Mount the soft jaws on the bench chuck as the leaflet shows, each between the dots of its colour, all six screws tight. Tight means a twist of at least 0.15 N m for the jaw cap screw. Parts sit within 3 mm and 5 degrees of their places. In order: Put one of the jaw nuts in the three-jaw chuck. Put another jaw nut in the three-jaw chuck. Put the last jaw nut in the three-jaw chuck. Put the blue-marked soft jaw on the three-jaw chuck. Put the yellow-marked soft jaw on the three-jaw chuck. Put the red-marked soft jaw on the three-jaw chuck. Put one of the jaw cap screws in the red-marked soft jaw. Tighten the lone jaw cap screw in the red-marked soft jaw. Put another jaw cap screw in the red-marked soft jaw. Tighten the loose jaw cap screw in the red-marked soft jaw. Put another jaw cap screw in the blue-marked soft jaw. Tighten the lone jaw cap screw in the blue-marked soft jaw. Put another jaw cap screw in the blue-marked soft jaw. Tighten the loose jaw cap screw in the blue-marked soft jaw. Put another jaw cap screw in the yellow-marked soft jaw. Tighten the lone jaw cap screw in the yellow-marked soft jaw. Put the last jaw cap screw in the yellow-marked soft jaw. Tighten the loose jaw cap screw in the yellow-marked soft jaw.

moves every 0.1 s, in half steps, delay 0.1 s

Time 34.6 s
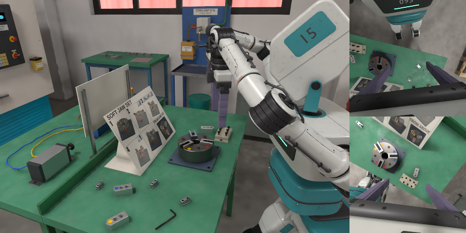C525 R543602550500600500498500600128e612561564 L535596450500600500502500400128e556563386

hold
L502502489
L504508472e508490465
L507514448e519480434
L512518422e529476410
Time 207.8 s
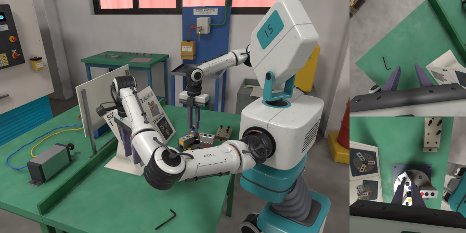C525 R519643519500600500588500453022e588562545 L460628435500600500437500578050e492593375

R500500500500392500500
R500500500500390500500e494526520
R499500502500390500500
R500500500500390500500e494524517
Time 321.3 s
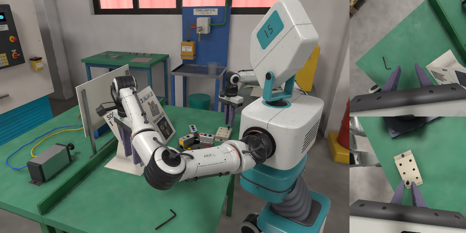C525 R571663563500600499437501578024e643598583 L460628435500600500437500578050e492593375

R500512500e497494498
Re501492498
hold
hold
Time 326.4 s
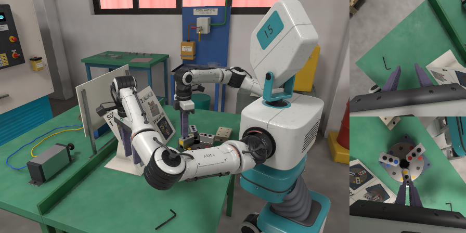C525 R507640497500600500532500405011e568587538 L460628435500600500437500578050e492594375

R500510500
R500510500
R500510500e502498501
R500506500
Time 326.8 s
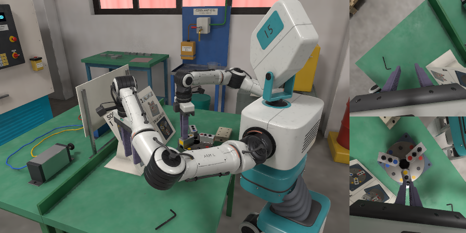C525 R507643497500600500532500405011e568587539 L460628435500600500437500578050e492594375

hold
hold
R500502500500546500500
R499502502500590500500
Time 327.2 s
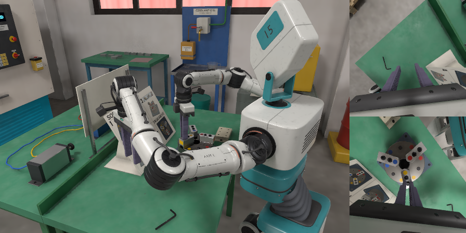C525 R507643497500600500528500404011e568587539 L460628435500600500437500578050e492594375

R499502502500606500500e506484499
R499500502502608501500
R500500500502606501500
R500500500500606500500e504488498
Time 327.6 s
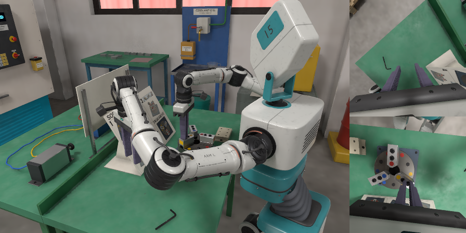C525 R507643497500600500442500418011e569584538 L460628435500600500437500578050e492594375

R500500500500606500500
R500500500500606500500e506482494
R500500500500608500500
R500500500500608500500e504482493
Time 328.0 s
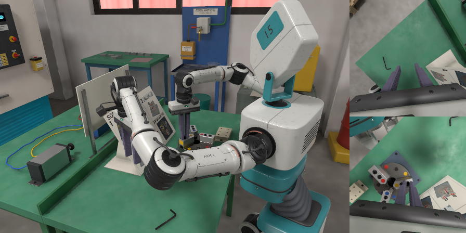C525 R507643497500600500401500485011e571581537 L460628435500600500437500578050e492594375

R500500500500606500500
R500500500500606500500e505480492
R500500500500606500500
R500500500500606500500e506480490
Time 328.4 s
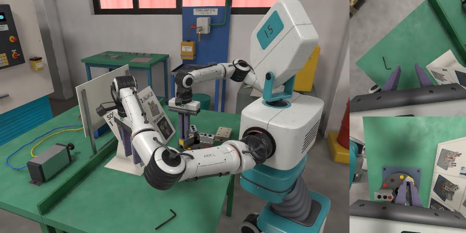C525 R507643497500600500415500553011e571578536 L460628435500600500437500578050e492594375

R500498500500606500500
R500498500500606500500e506480487
R500498500500606500500
R500498500500608500500e505480484
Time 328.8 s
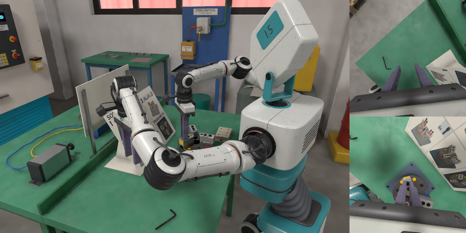C525 R507643497500600500479500598011e573573534 L460628435500600500437500578050e492594375

R500498500500608500500
R500498500500606500500
R500498500500606500500
R500498500500606500500e501498498
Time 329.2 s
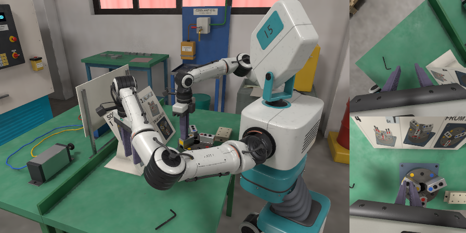C525 R507643497500600500556500583011e574570531 L460628435500600500437500578050e492594375

R500498500500606500500
R500498500500606500500e500500500
R500498500500608500500
R500498500500600500515e498506506
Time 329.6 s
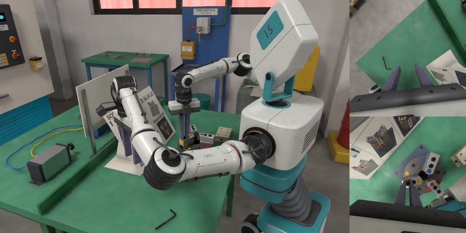C525 R507643497500600500600500507011e574569530 L460628435500600500437500578050e492594375

R500498500500562500511
hold
R500498500500504500500
R500500500500492500500
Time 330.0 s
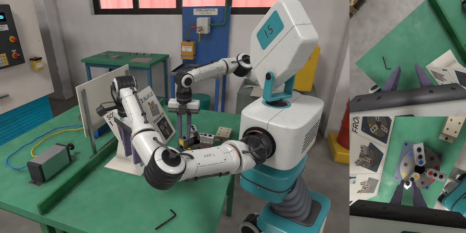C525 R507642497500600500598500480026e574570531 L460628435500600500437500578050e492593375

R500500500500454500500
R500500500500412500500
R500502500500392500500e495520516
R500502500500390500500
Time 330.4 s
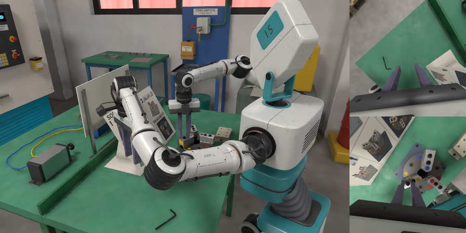C525 R507642497500600500597500524022e573572533 L460628435500600500437500578050e492594375

R500500500500390500500
R502500501500390500500e494518510
R500500500500390500500
R500500500500390500500
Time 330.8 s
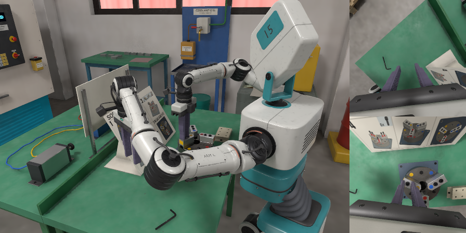C525 R507642497500600500548500588022e572577536 L460628435500600500437500578050e492594375

R500500500500390500500e494516506
R500500500500390500500
R500500500500390500500
R500500500500390500500e497514505
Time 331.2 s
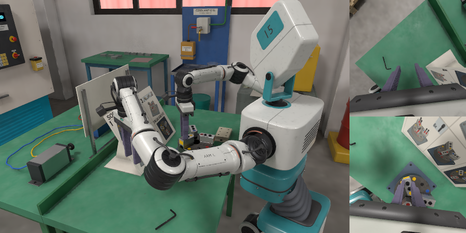C525 R507642497500600499467501594022e570581537 L460628435500600500437500578050e492594375

R500500500502390501500
R500500500502390501500
R500502500500390500500e494512501
R500502500500390500500
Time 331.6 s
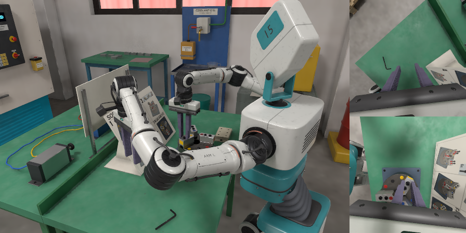C525 R507642497500600500408500539022e569584538 L460628435500600500437500578050e492594375

R500500500500390500500
R500500500500390500500e497510501
R498500499500390500500
R500500500502390501500
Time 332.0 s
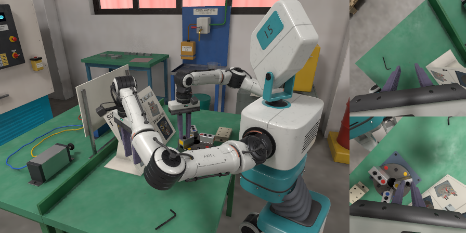C525 R507642497500600500409500458022e568587539 L460628435500600500437500578050e492594375

R500500500500390500500e500512504
R499500502500390500500
R500500500500390500500e499506502
R500500500500394500500
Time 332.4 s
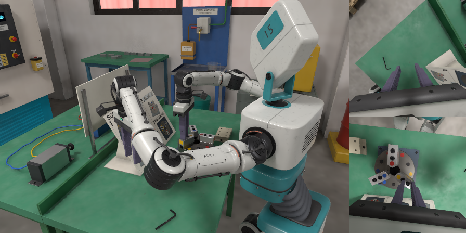C525 R507642497500600500470500405022e568590539 L460628435500600500437500578050e492593375

R500500500500410500500
R500500500500432500500
R500500500500462500500
hold
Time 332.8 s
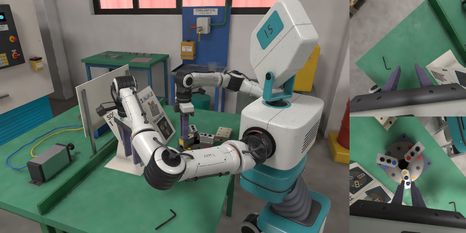C525 R507642497500600500529500404022e567591539 L460628435500600500437500578050e492594375

hold
R500500500500502500478
hold
hold
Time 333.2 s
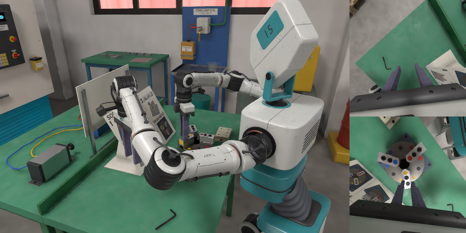C525 R507642497500600500531500405022e567592539 L460628435500600500437500578050e492594375

hold
hold
hold
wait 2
R500500500500544500500e503490499
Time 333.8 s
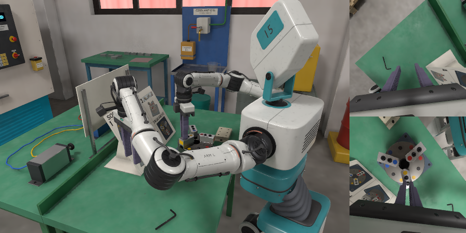C525 R507642497500600500531500405011e567592539 L460628435500600500437500578050e492593375

R500500500500588500500
R500500500500604500500
R500500500500606500500e503490499
R500500500500608500500
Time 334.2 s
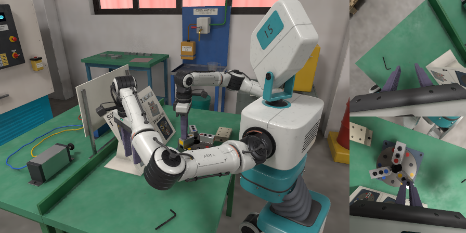C525 R507642497500600500460500408011e568589539 L460628435500600500437500578050e492594375

R500500500500606500500
R500500500500606500500e504486498
R500500500500606500500
R500500500500606500500
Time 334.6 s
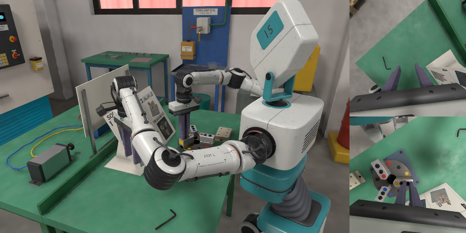C525 R507642497500600500410500456011e568588539 L460628435500600500437500578050e492594375

R500500500500606500500e504486498
R500500500500608500500
R500500500500608500500
R500500500500606500500e503484495
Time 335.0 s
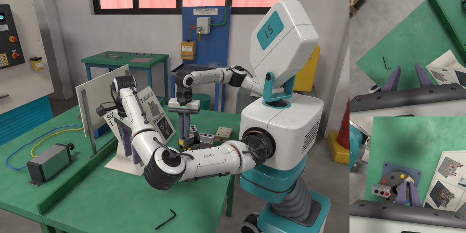C525 R507642497500600500410500544010e569585539 L460628435500600500437500578050e492594375

R500500500500606500500
R500500500500606500500
R500498500500606500500e504482493
R500498500500606500500
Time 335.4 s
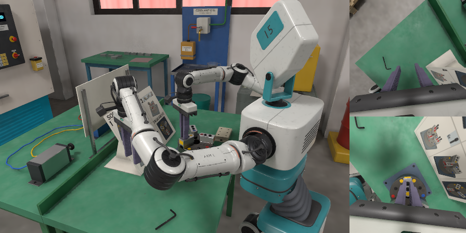C525 R507643497500600500460500592010e570582538 L460628435500600500437500578050e492594375

R500498500500606500500e504480490
R500498500500606500500
R500498500500606500500
R500498500500606500500e505480489
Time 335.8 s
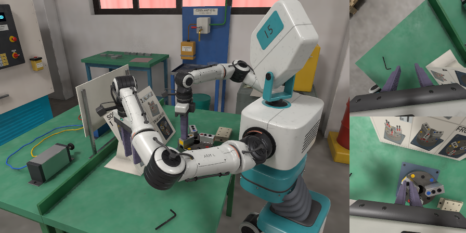C525 R507643497500600500538500592010e571578537 L460628435500600500437500578050e492594375

R500498500500608500500
R500498500500608500500e506480487
R500498500500606500500
R500498500500606500500e507478485
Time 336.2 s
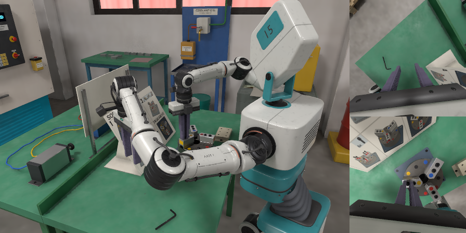C525 R507643497500600500596500527010e573574534 L460628435500600500437500578050e492594375

R500498500500598500514
R500498500500562500511
hold
hold
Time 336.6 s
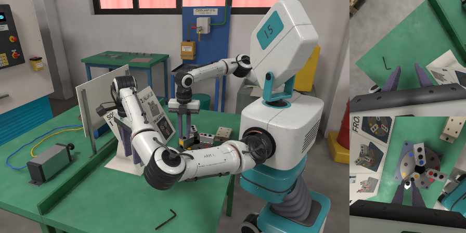C525 R507642497500600500598500479024e574571532 L460628435500600500437500578050e492594375

R500500500500492500500
R500500500500454500500
R500500500500412500500e495514508
R499502502500392500500
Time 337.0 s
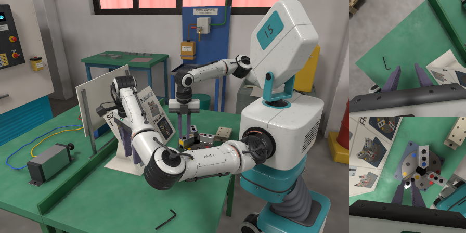C525 R507642497500600500599500513021e573573533 L460628435500600500437500578050e492594375

R500502500500390500500
R500500500500390500500e494518510
R500500500500390500500
R500500500500390500500
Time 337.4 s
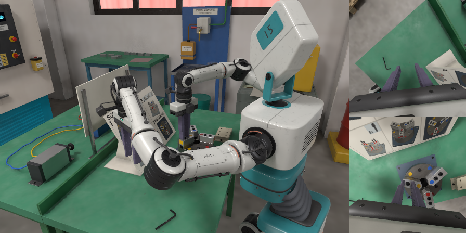C525 R507642497500600500565500576021e572576535 L460628435500600500437500578050e492594375

R502500501500390500500e496514507
R500500500502390501500
R500500500502390501500
R500502500500390500500e493514503
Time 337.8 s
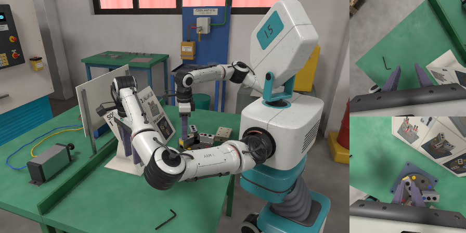C525 R507642497500600500487500599021e571580537 L460628435500600500437500578050e492594375

R499500502500390500500
R500500500500390500500
R500500500500390500500e495516504
R500500500500390500500
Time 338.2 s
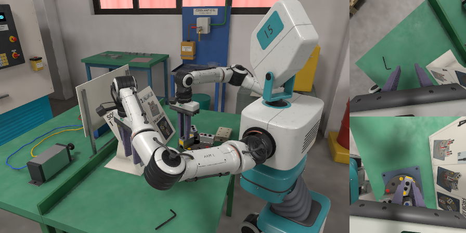C525 R507642497500600500413500549021e569585539 L460628435500600500437500578050e492594375

R500500500500390500500e497510501
R500500500502390501500
R500500500502390501500
R501500498500390500500e496510502
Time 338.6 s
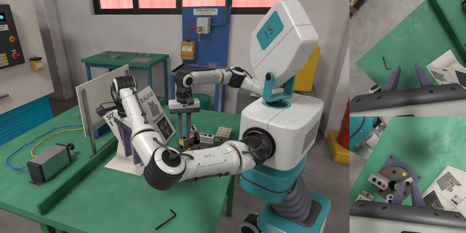C525 R507642497500600500402500478021e569586539 L460628435500600500437500578050e492594375

R500500500500390500500
R500500500500390500500
R500502500500390500500e497508501
R500500500500390500500
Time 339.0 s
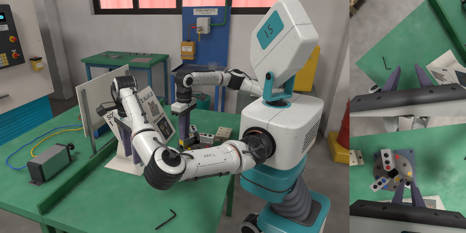C525 R507642497500600500451500413021e568589539 L460628435500600500437500578050e492593375

R500498500500394500500
R500500500500410500500
R498500499500432500500e502504501
R500500500500462500500
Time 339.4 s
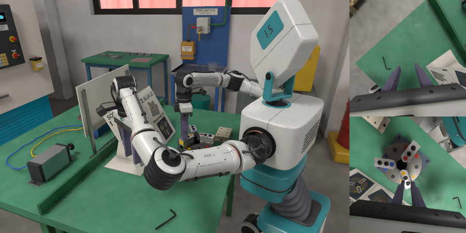C525 R507642497500600500526500403021e567591539 L460628435500600500437500578050e492594375

R500500500
hold
R500500500500500500478
hold
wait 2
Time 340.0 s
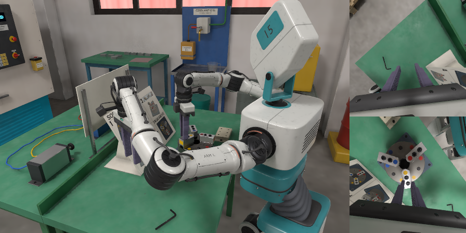C525 R507642497500600500532500405021e567591539 L460628435500600500437500578050e492594375

hold
hold
hold
hold
R500500500500546500500
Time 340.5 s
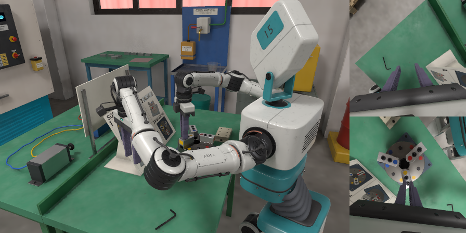C525 R507642497500600500532500405010e567591539 L460628435500600500437500578050e492594375

R500500500500590500500e503490499
R500500500500604500500
R500500500500606500500
R500500500500606500500e504490500
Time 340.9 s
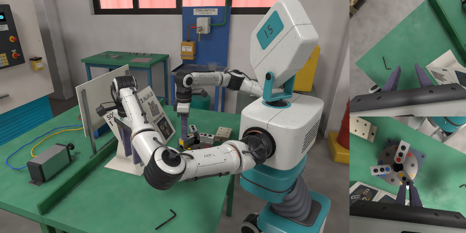C525 R507642497500600500479500402010e568590539 L460628435500600500437500578050e492594375

R500500500500606500500
R500500500500606500500
R500500500500606500500e504486498
R500500500500606500500
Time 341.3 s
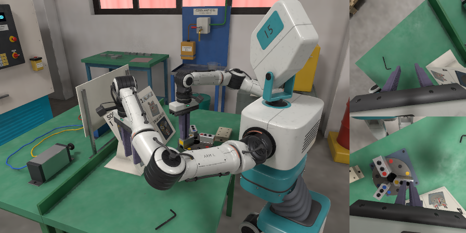C525 R507642497500600500415500447010e568589539 L460628435500600500437500578050e492594375

R500500500500606500500
R500500500500606500500e502486497
R500500500500606500500
R500500500500606500500e502484494
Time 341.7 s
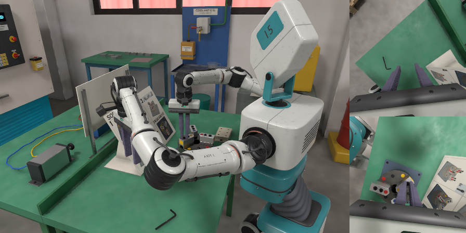C525 R507642497500600500403500524010e569586539 L460628435500600500437500578050e492594375

R500500500500606500500
R500500500500606500500e503482492
R500500500500606500500
R500500500500606500500
